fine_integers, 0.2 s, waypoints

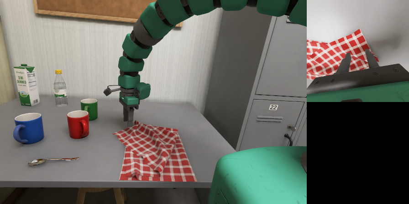R 557 347 62, 1 0 -100, 91 41 1, 44. Camera -80 302 362, 95 -9 -31, -7 -99 8
55715,34670,6186,17097,26279,75,4397

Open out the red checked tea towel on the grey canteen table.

53482,36117,6050,15107,27482,77,4397
